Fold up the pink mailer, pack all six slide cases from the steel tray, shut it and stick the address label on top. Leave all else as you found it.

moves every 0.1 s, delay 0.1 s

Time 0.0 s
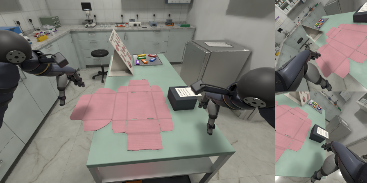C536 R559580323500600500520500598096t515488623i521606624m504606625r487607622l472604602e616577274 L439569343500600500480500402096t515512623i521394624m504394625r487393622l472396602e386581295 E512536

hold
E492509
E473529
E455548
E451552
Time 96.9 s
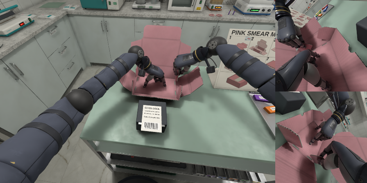C549 R555612379504596526401500515000t513541624i517552625m507545563r490543556l478541551e611570296 L524624370500600501400500494071t516512623i516396624m506456574r490459566l479461560e451585312 E500549

R497520485
R498517490
hold
Rt509526488
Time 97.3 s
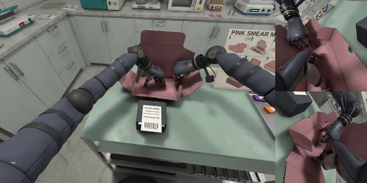C549 R554617373504596527401500515000t512541624i516552625m507545563r490543556l478541551e615571292 L525625370500600501400500494071t515512623i515397624m506456574r490459566l479461560e451585312 E500549

R498509498
Rt510527487i506473486 L496524501i501510503
Rt511537478i508464476 L496510501
Rt512538477i509462475 L497488501
Rt511538477 L495467500499501502500i501509502
L492452498t501501500i501500500
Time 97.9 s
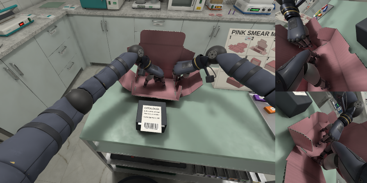C549 R554617372503596527401499515000t513541623i517552625m507545563r490543556l478541551e615571291 L524624369499600500400499494066t513509623i515399625m506456574r490459566l479461560e450584311 E500549

R499509497 L487451494t502503500i500491498
L482455491500500499500t502504500i499489497
L477459490i499491497e475488504
L475461491499500499500
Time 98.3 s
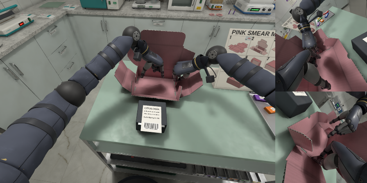C549 R554617372503596526401499515000t513542623i516552625m507545563r490543556l478541551e615571291 L518602366499600501400499495066t514510623i516401626m506456574r490459566l479461560e444578314 E500549

L482473494499500499500
L493489498
Li500496499
hold
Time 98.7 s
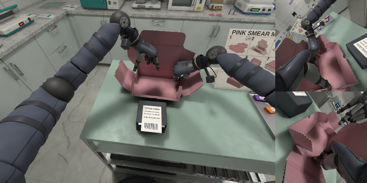C549 R554617372503596526401499515000t513542623i517552625m507545563r490543556l478541551e615571291 L511590363500600501400500494068t515511623i515400626m506456574r490459566l479461560e437574314 E500549

hold
hold
hold
Rt511538477 L501502502
hold
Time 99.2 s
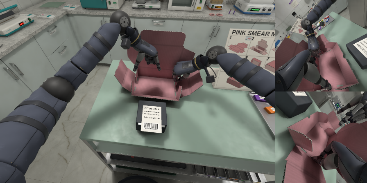C549 R554617372503596526401499515000t513542623i516552625m507545563r490543556l478541551e615571291 L511590363500600500400500495070t515511623i515396624m506456574r490459566l479461560e437574314 E500549

L500502501
hold
L500501501
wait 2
Rt512538477 Li500499500
Lt500501500i500498500
hold
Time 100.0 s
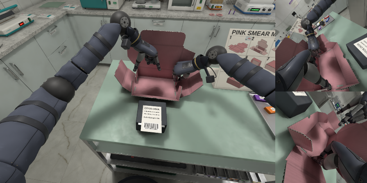C549 R554617372503596526401499515000t514542623i517552625m507545563r490543556l478541551e615571291 L511590364500600500400500495070t515511623i515396624m506456574r490459566l479461560e437574314 E500549

Lt500501500
hold
hold
hold
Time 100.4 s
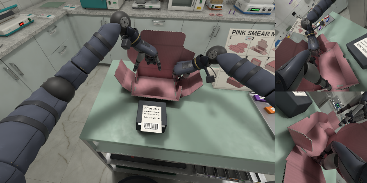C549 R554617372503596526401499515000t514542623i517552625m507545563r490543556l478541551e615571291 L511590364500600500400500495071t515512623i515395623m506456574r490459566l479461560e437574314 E500549

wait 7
Rt513538477
hold
hold
hold
hold
hold
L484502497501498499500t500495501i500504501
L468504493501497497500t500486501i500516502
R499509498499500499500 L461506493501496496500t500485501i500518502
L464509494501496497500t500488500i500514500
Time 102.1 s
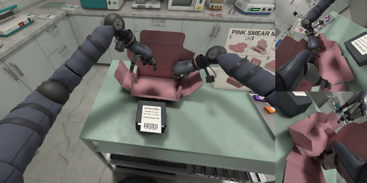C549 R553617372503596526401499515000t514542623i516552625m507545563r490543556l478541551e615571291 L506591362501600501400501493067t515509624i515398624m506456574r490459566l479461560e429578312 E500549

L477519497501497498500t500488500i500511500
L490528500t500487500i500512500
L497521501t500487500i500512500
Lt500490500i500512500
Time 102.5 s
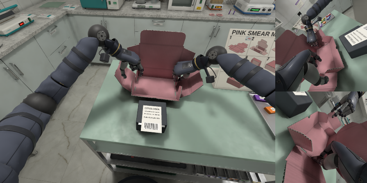C549 R554617372504596527401499515000t514542623i517552625m507545563r490543556l478541551e615571290 L494599360506600503401506488035t515489624i515420626m506456574r490459566l479461560e419585306 E500549

Lt500491500i500505500
Lt500492500i500505500
Lt501493499i501511498m500500499r500500499l500500499
Lt500499500i500503500m500500501r500501500l500501500
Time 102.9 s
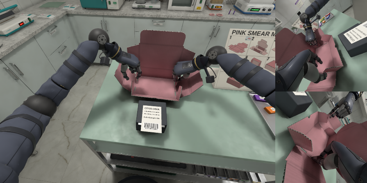C549 R554617372504596527401499515000t514542623i517552625m507545563r490543556l478541551e615571290 L494600360505600503401506488019t515477624i515430626m506456574r490459566l479461560e419586306 E500549

Lt501491498i501509498m500500499r500500499l500500499
L501500501t500501501i499496501m500500501r500500501l500500501
hold
Rt514538477i510462475 Lt499504501
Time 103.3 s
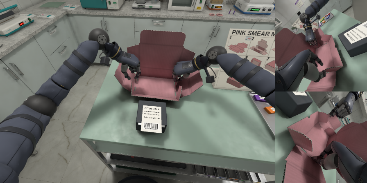C549 R554617372504596527401499515000t514542623i517552625m507545563r490543556l478541551e615571290 L494600360505600503401506488007t516470624i516439624m506456574r490460565l479461559e419586306 E500549

hold
hold
L500509500
L500518500
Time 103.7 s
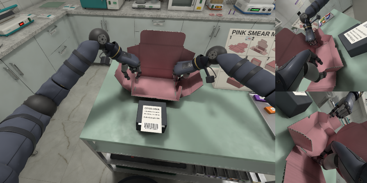C549 R554617372504596527401499515000t514541623i517552625m507545563r490543556l478541551e615571290 L494600360505600503401506488014t515474625i515433626m506456575r490460567l479461560e419586306 E500549

L500523500
L500521500
L500514499
hold
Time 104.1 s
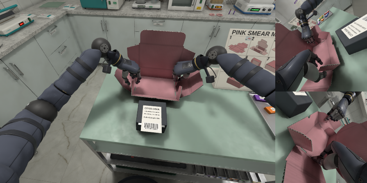C549 R554617372504596527401499515000t514541623i517552625m507545563r490543556l478541551e615571290 L494609360505600503401506488014t515474625i515433626m506456575r490460567l479461560e419590304 E500549

hold
L500500501
Lt500494500i500505500
Li500506500
Lt500494500i500506500
Lt500495500i501506500
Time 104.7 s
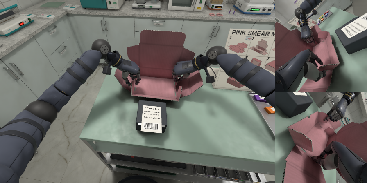C549 R554617372504596527401499515000t515541623i517552625m507545563r490543556l478541551e615571290 L494610360505600503401506488010t515471625i515435626m506456575r490460567l479461560e419591303 E500549

Lt500495500i501506500
Lt500495500i501506500
Lt500495500i501506500
Lt500494499i501506499
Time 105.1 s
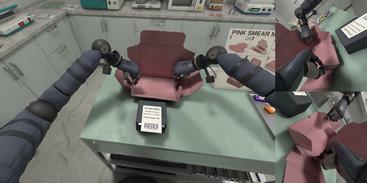C549 R554617372504596527401499515000t515541623i517552625m507545563r490543556l478541551e615571290 L494610360505600503401506488000t515464625i516444626m506456575r490460567l479461560e419591303 E500549

Lt500497499i500504499
Lt501490496i502511496m500500498r500500498l500500498
Lt502481492i503520491m500500497r500500497
Lt503474488i505526487m500500497l501500497
Lt503475489m500500497r500500497
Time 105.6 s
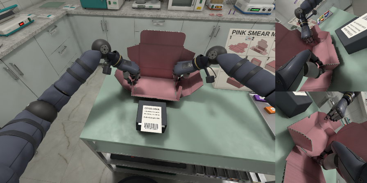C549 R554617372504596527401499515000t515541623i517552625m507545563r490543556l478541551e615571290 L494610360505600503401506488000t515460624i518448626m506456573r490460565l479461559e419591303 E500549

L500501502499499500500m500500497r500500497l501499497
L501504507497496500500i505524488m500500497
L502508512495492501500m500500497r499500497l500500498
L503510515492490502500m500500497l500500498
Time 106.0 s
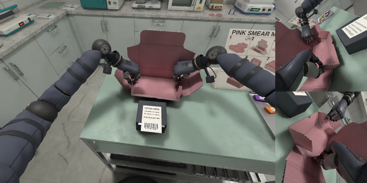C549 R554617372504596527401499515000t515541623i517552625m507545563r490543556l478541551e615571291 L494610361506600501401506485000t514460624i517449625m506456569r491460561l479460555e419591304 E500549

L503512516491490503500t505475489m500500497r500500497l500500498
L503515516491491503500
L503518515492492503500t506475489m500500497r500499498l500499498
L502520513492495502500
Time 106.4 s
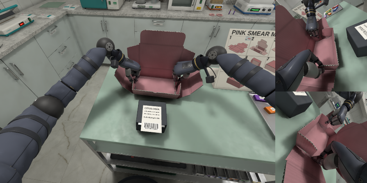C549 R554617372504596527401499515000t515541623i517552625m507545563r490543556l478541551e615571291 L495613367503599490404500471000t513460624i517449625m506456565r490460558l479460553e425588307 E500549

L501520510493498502500
L501514506t509476489m500499499r500499499l500499499
Rt515538477 Lt506476489
hold
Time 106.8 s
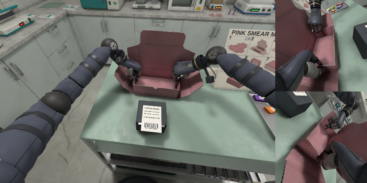C549 R554617372504596527401499515000t515542623i516552625m507545563r490543556l478541551e615571291 L496617371502598482406496467000t512460624i517449625m506456563r490459556l478459551e431586310 E500549

L498511502r499498500
L498512502
L498513502
L499515502
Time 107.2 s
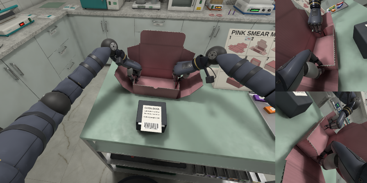C549 R554617372504596527401499515000t515541623i517552625m507545563r490543556l478541551e615571291 L496617371502599483406497467000t512460624i517450625m506455563r490458555l478458551e431586310 E500549

L499517502
L498518502
hold
hold
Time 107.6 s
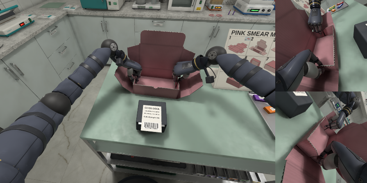C549 R554617372504596527401499515000t515541623i516552625m507545563r490543556l478541551e615571292 L497618371503599485406498467000t511460624i517450625m506455563r490458554l478458550e431587310 E500549

R500503504499500500500
hold
hold
hold
R500503503
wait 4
R500504503t507521491i504479490 L498518501
R499507502499500500500t500501500i500499500 L498519501
R499509501t500499500i500502500
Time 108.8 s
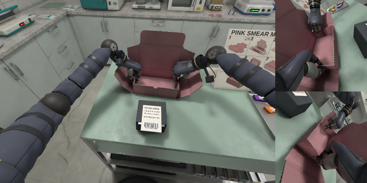C549 R554617373504596527401499515000t516541624i517552625m507545563r490543556l478541551e615571292 L497618371503599485406498467000t511460624i517450625m506455563r490458554l478458550e430587310 E500549

Rt501498500i499503500 L498519502
Rt501497499i499503499 L498520502
R500503504499500500500t501493500i499508500m500500502r500499502l500499501
Rt500486500i499514500m500499505r500497503l501497503
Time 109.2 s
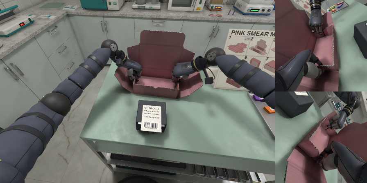C549 R553618372504596526401500515000t515538624i516555625m507545563r490543556l478541551e615572292 L497618372503599485406498467000t511460624i517450625m506455563r490458554l478458550e430587310 E500549

Rt500489500m500499503r500498506l501498505
Rt500493500m500499506r500499504
Rm500500505l500500502
Rm499500505r500500502l500500502
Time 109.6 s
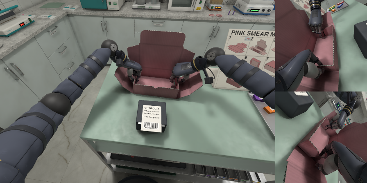C549 R553618372504597526401500515016t515525624i515569625m507543568r490540561l479539556e615572292 L497618372503599485406498467000t511460624i517450625m506455563r490458554l478458550e430587310 E500549

hold
R500501504m499500503r500500502
R500498504m500501504r500500502l500500502
R500485502m500501504r500500502
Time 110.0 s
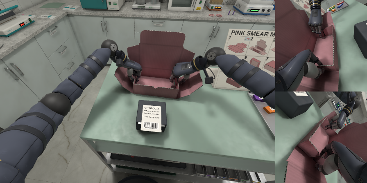C549 R553618372504597526401500515017t515524624i515569625m506543572r490540563l479539557e615572292 L497618372503599485406498467000t511460624i517450625m506455563r490458554l478458550e430587310 E500549

R501467497499500501500m500500501r500500502
R503457493497500504500
R506460489494501508500m500500499
R510465488492502511500
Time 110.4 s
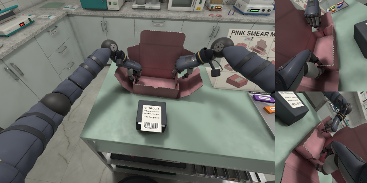C549 R554605369501597525401497515018t515524624i515570625m506543575r490540566l478539559e617567291 L497618372503599486406498467000t511460624i517450625m506455563r490458554l478458550e430587310 E500549

R514470488490503513500e512490488
R515472490490503514500
R516473491490503514500
R512480494492502511500
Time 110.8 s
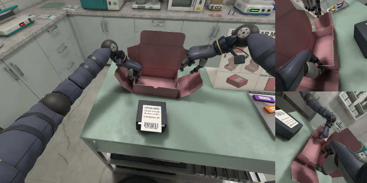C549 R558589362484598513404482521018t515524624i515569625m506544574r490540566l478539559e622563286 L497618372503599485406498467000t511460624i517450625m506455563r490458553l478458550e430587310 E500549

R506492499
R501501503498500501500
hold
hold
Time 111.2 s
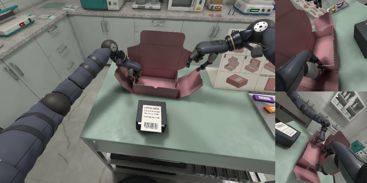C549 R561583359475596507407474524018t515524624i515569625m506544574r490540566l478539559e624563283 L497618372503599485406498467000t511460624i517450625m506455563r490458554l478458550e430587310 E500549

hold
R500503505
R500504506
R500505507
R500505507
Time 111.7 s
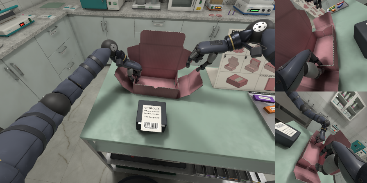C549 R561583359475597507406474524018t515524624i515569625m506544574r490540566l478539559e624563284 L497618372503599485406498467000t511460624i517450625m506455563r490458553l478458550e430587310 E500549

hold
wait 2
Rt500498501i500503501m500500502
Rt499489502i500513502m499502515
Rt499477502i502524502m499514536
